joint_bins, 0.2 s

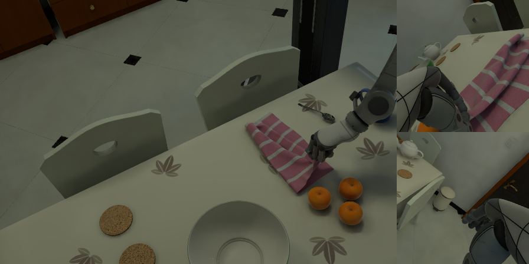R joints 111 31 -69 91 -103 93 -98, 552 103 401, 0 0 -100, 100 0 0, 104, tips 9 -10 133, 25 112 135, 7 113 135, -11 113 131. L joints -24 99 -31 89 36 21 48, 430 712 47, 19 -1 -98, -96 20 -19, 0, tips 18 -43 124, 20 -59 125, 7 -49 68, -11 -46 60. Torso joints 667. Camera 956 1273 1057, -20 -63 -75, -89 45 -13

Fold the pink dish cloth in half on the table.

128 128 128 128 128 128 128 255 128 128 128 128 128 128 128 128 128 128 128 128 140 124 113 114 109 149 125 0 128 128 128 128 128 128 128 128 128 128 128 128 128
